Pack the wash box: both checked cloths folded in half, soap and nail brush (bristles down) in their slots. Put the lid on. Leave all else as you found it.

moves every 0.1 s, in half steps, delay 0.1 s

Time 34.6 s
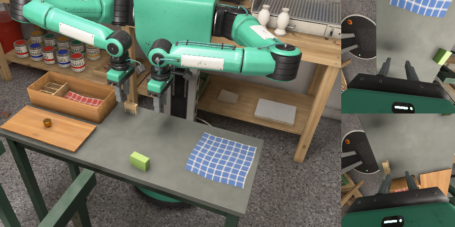C540 R464684493499600501460500408041e378613531 L499684478499600500460500408042e589628467

R589502450499502498500e582500430 L590502447
R588502448 L590502447
R588500448 L590502447
R589502450 L587502446499502498500
R589502450499502498500 L587500446e568504535
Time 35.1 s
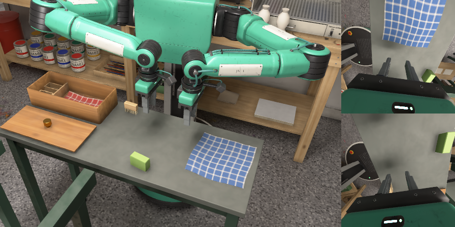C540 R489685478499600501459500409041e402612512 L524685462500600500459500409042e614631475

R586500449 L588500448e562500536
R586500449 L588500448500502500500
R586502449 L588500448
R586502449497502499500 L588502448
R583504448 L584504450
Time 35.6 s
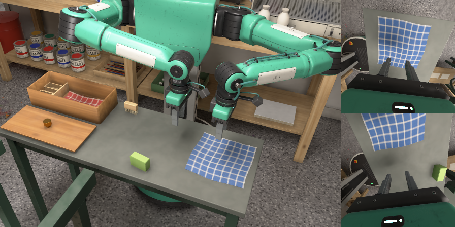C540 R517686462500600501457501410041e433616499 L552686445499600500457500410042e634634487

R578514451 L581512452499502498500e531504526
R569526459 L570526458
R543538474e560528492 L543536474
R515540487 L517540490
R498524497 L502524499
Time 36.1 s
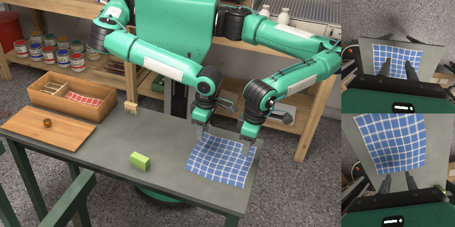C540 R533694452500600501457500410041e451623496 L567694436500600500456500410042e640636492

R497508502500502500500
hold
hold
hold
hold
hold
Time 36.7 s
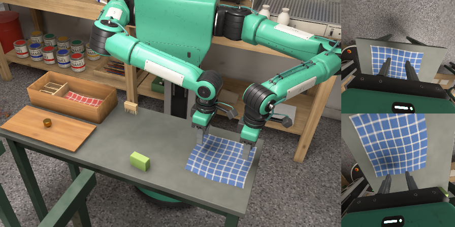C540 R533696452500600501456500410041e452624496 L567695436500600500457500410042e641637493

hold
R495498503 L497496504
L495496503
R495496503
hold
R499498503
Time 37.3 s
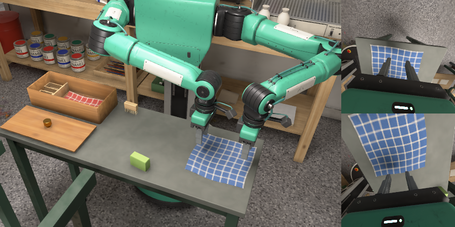C540 R532695452500600501456500410041e451624496 L567695436500600500457500410042e640637492

hold
R498510501500498500500 L497510504500498500500
R495534498499492498500 L496536505500494500500
R494552497499490498500 L496552505500492500500
R494552497500494500500 L496552505500494500500
